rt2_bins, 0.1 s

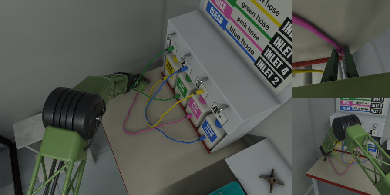R 1167 104 8, 64 -27 -72, 39 92 0, 17. Base. Camera 558 -154 1015, 44 19 -88, 39 -92 -1

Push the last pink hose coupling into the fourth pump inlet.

0 126 130 139 128 128 128 255 128 128 128
